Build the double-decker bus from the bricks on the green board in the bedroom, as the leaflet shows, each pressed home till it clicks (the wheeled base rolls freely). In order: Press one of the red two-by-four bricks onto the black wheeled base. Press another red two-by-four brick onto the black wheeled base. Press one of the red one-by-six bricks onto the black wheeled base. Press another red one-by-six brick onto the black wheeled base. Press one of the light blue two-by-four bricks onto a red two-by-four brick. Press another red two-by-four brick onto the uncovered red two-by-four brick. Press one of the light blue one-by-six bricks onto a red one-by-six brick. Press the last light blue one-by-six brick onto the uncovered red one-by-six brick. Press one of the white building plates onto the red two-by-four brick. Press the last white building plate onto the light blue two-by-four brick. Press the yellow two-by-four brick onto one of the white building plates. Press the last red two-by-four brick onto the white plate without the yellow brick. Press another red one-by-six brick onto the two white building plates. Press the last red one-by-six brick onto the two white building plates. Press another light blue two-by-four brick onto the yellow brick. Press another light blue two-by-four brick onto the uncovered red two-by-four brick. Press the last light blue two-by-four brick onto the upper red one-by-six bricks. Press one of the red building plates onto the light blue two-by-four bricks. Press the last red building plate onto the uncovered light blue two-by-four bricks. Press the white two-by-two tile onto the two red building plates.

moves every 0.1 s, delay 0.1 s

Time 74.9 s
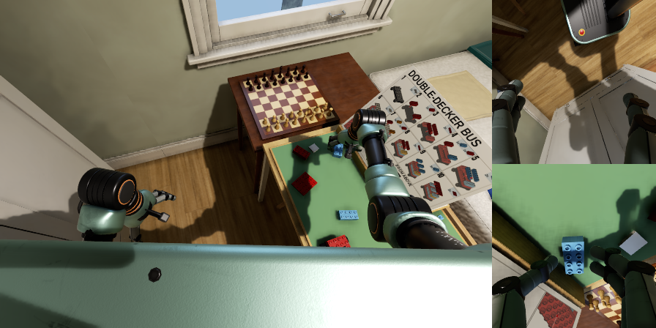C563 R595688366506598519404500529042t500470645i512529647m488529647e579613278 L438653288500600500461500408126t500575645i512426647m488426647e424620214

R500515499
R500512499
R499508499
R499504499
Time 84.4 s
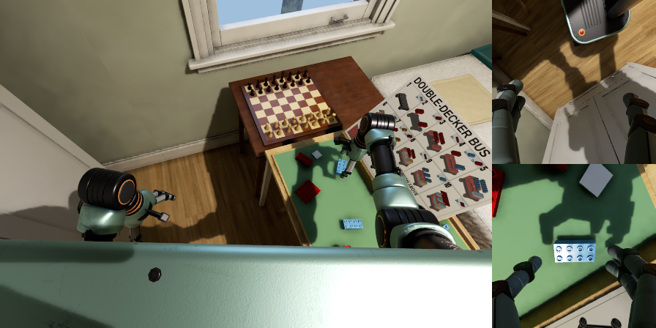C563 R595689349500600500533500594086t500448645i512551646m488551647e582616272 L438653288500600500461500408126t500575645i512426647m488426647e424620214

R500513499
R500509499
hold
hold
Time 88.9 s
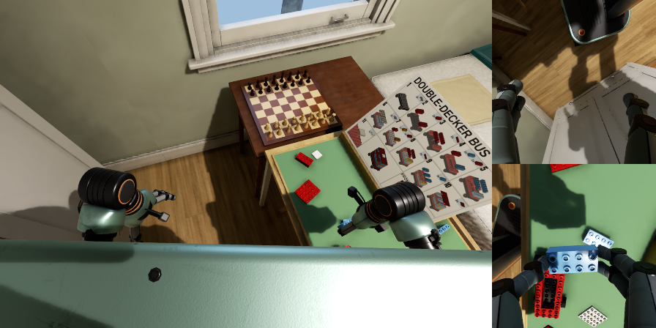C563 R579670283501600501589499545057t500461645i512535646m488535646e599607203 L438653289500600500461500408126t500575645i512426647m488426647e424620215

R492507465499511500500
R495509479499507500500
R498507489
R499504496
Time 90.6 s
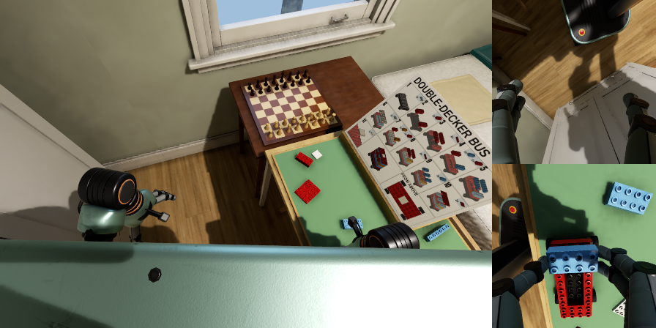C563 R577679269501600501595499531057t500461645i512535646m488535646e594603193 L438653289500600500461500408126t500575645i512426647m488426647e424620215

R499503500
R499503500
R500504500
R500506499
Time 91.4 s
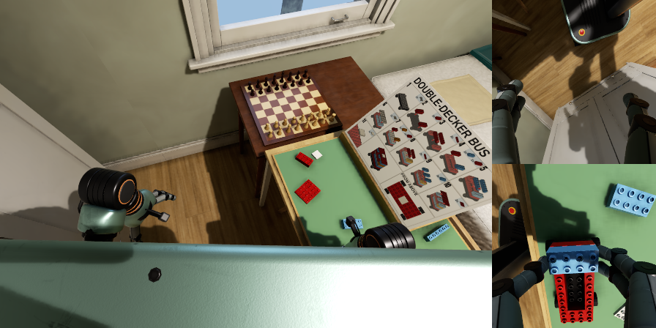C563 R577682270501600502595499531057t500462645i512536646m488536646e592605194 L438653289500600500461500408126t500575645i512426647m488426647e425620215

R501512497
hold
hold
R502508497
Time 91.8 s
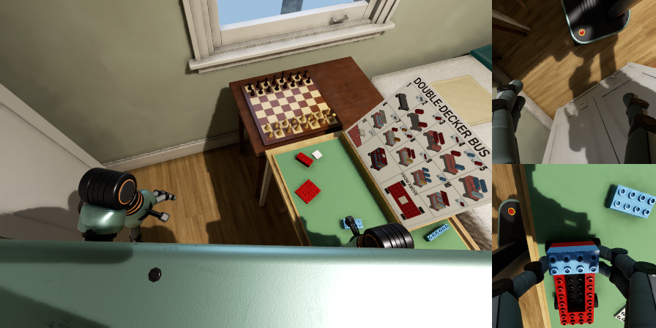C562 R577682270501600502595498531057t500462644i512536646m488536646e592605194 L438653289500600500461500408126t500575645i512426647m488426647e425620215

R502505497
hold
R501505498
hold
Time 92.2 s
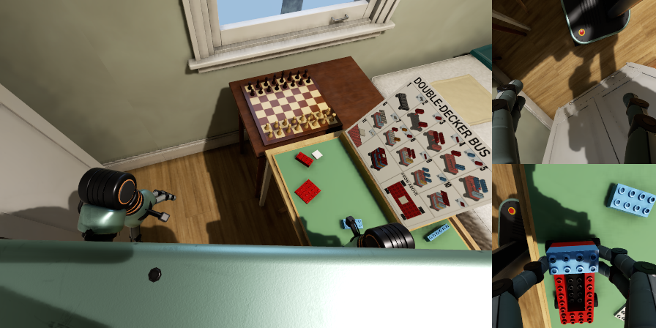C563 R577682270501600501595499531057t500462644i512536646m488536646e592605193 L438653289500600500461500408126t500575645i512426647m488426647e425620215

hold
hold
R501503498t500517497i500486498m500486498
R501500498t500501500i500499500m500499500
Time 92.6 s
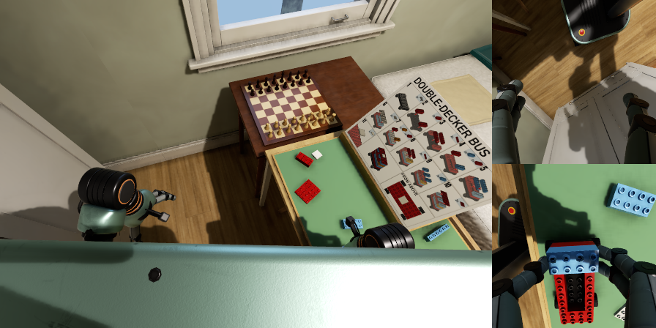C563 R577682270501600501595499531057t500462644i512536646m488536646e592605193 L438653289500600500461500408126t500575645i512426647m488426647e425620215

Rt500499500i500501500m500501500
R500499499t500498500i500503500m500503500
R500491500t500497500i500504500m500504500
R499482502500501500500t500493500i500509500m500509500
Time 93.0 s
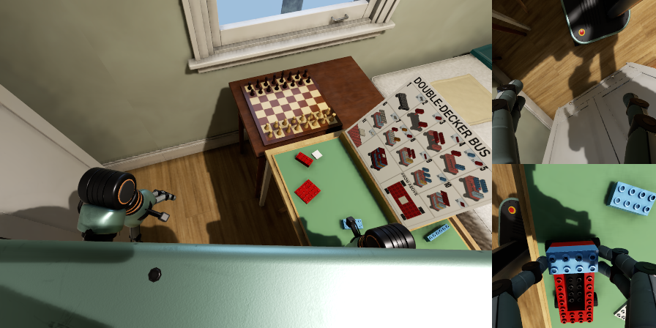C563 R577681269501600501595499531062t500459644i512538646m488538646e592604193 L438653289500600500461500408126t500575645i512426647m488426647e424620215

R497475513500504500500t500486500i500513500m500513500
R495475526500508500500t500490501m500510500
R493483539500513500500t500495501i500506500
R490493547499515500500
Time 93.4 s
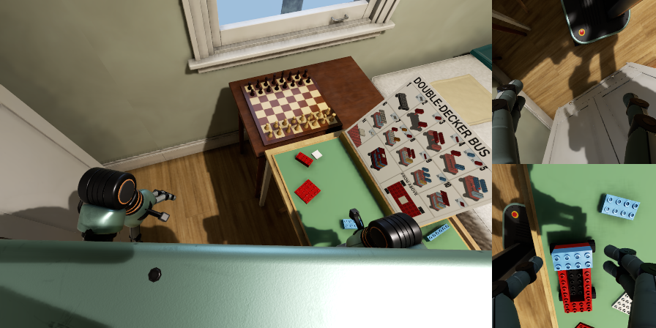C563 R576673275501600501597499526084t500448645i512549647m488549646e595606198 L438653289500600500461500408126t500575645i512426647m488426647e424620215

R489499551499516500500
R489502551500516500500
R489503552500517500500
R490504552500517500500
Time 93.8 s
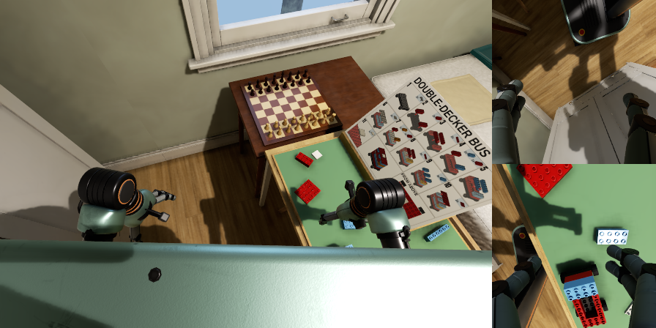C563 R572672297501600500600499501085t500448645i512551646m488550646e576623221 L438653289500600500461500408126t500575645i512426647m488426647e424620215

R490505551500517500500
R490506551501517500500
R490506549501516500500
R490506549501516500500
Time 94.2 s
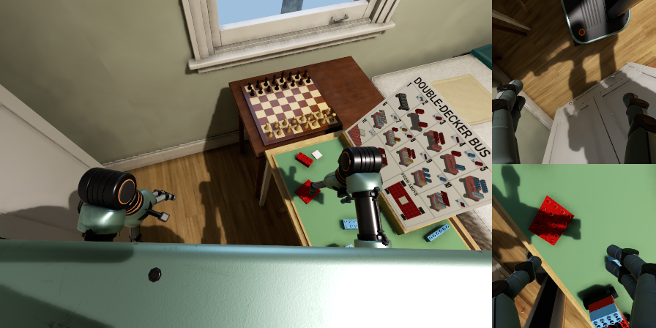C563 R568674315500600499598500479085t500448645i512551646m488550646e568626237 L438653289500600500461500408126t500575645i512426647m488426647e424620215

R490507550501516500500
R490508550501516500500
R491509549501516500500
R490510549501516500500
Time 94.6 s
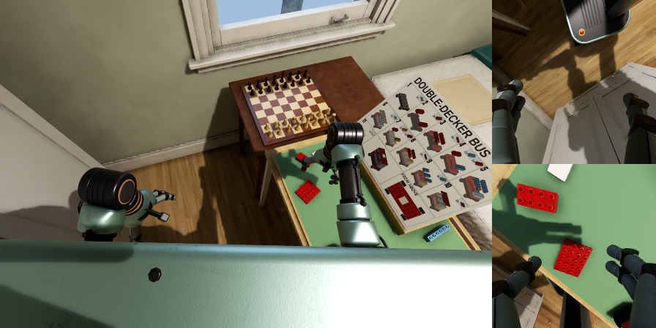C563 R564677336500600500591500458085t500448645i512551646m488550646e562624257 L438653288500600500461500408126t500575645i512426647m488426647e424620214

R491511544500515500500
R492511536500512500500
R496511525501509500500
R498509514501505500500
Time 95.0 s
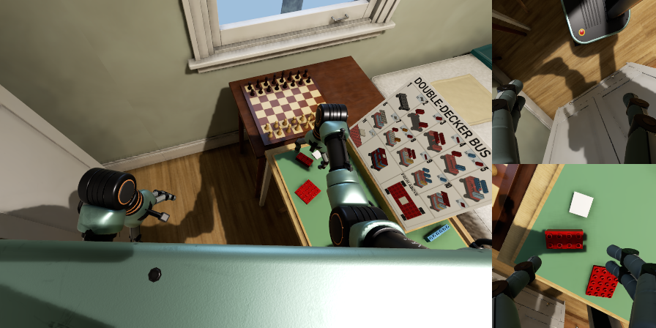C563 R560683356500600499579499439085t500448645i512551646m488550646e559616278 L438653288500600500461500408126t500575645i512426647m488426647e424620214

R499505505
hold
R500500499501500500500
hold
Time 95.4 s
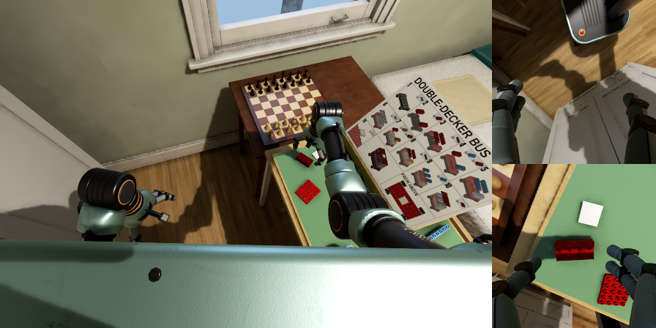C563 R560685358500600499577500437085t500448645i512551646m488550646e559615280 L438653288500600500461500408126t500575645i512426647m488426647e424620214

hold
R500506498
R500513498500499500500
R500517498
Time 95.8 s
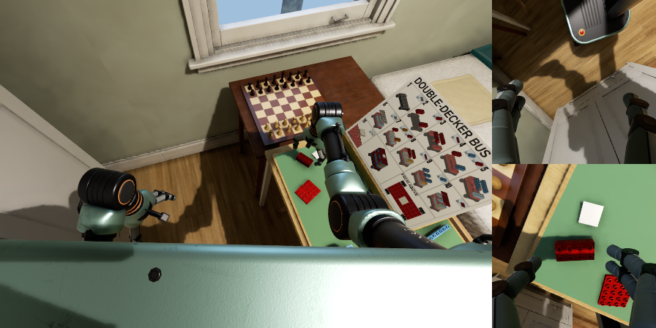C563 R560686358500600500577500436085t500448645i512551646m488550646e559615280 L438653288500600500461500408126t500575645i512426647m488426647e424620214

R500516499
R501513499
R501509499
R500504499
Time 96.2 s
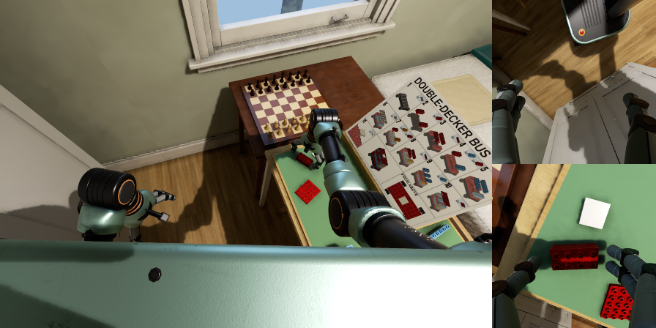C563 R560693358500600499578500437085t500448645i512551646m488550646e559614281 L438653288500600500461500408126t500575645i512426647m488426647e424620214

R500501499
hold
hold
Rt500506500i500495500m500495500
Rm500494500
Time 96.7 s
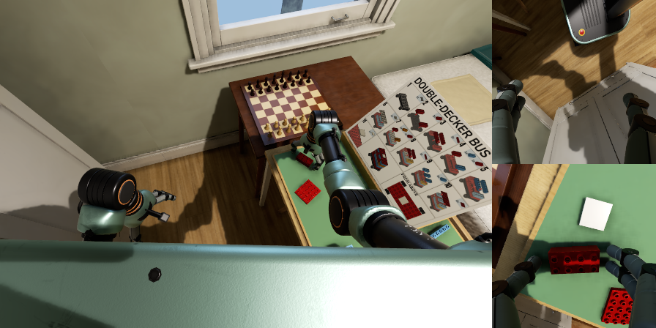C563 R560694358500600500578500437085t500448645i512551646m488550646e559614282 L438653288500600500461500408126t500575645i512426647m488426647e424620214

Ri500495500
Ri500495500m500494500
Rt500501500i500495500m500494500
Rt500501500i500495500
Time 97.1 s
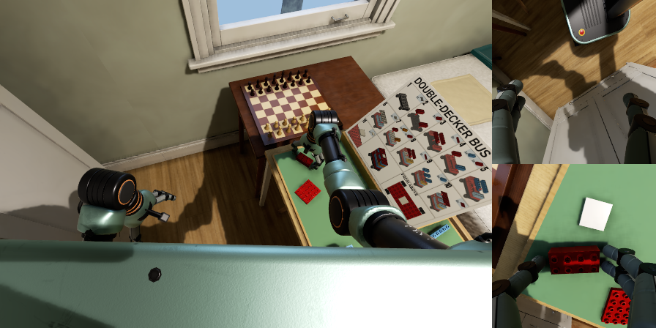C563 R560694358500600500578500437073t500453645i512544646m488543646e559614282 L438653288500600500461500408126t500575645i512426647m488426647e424620214

Rt500503500i500495500m500495500
Rt500504500i500495500m500495500
Rt500505500i500495500m500495500
Rt500505500i500495500m500495500
Rt500505500i500495500m500495500
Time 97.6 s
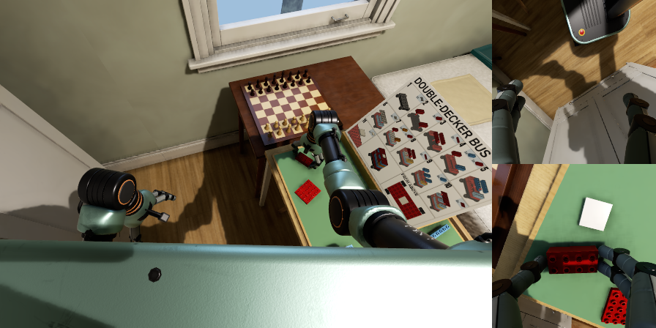C563 R560694358500600500578500437064t500457645i512538646m488537646e559614282 L438653288500600500461500408126t500575645i512426647m488426647e424620214

Rt500499500i500495500m500500501
Rt500507500m500496500
Rt500519497i500487498m500486498
Rt500532492i500479495m500477494
Rt500533491i500476494m500475494
Rt500534490i500473493m500473493
